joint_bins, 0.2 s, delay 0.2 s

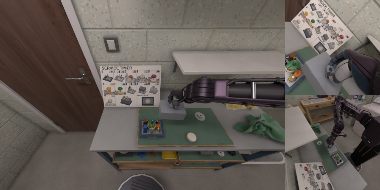R joints 117 41 -118 125 65 -53 70, 463 -58 208, 0 0 -100, 90 43 0, 19, tips 13 23 104, 20 55 105, 5 56 105, -8 35 48, -18 35 43. Torso joints 709. Base. Camera 131 17 574, 70 17 -70, 23 -97 0

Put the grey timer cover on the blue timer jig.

117 110 130 131 112 120 150 14 128 128 128 128 128 128 128 128 128 128 128 128 128 128 128 128 128 128 128
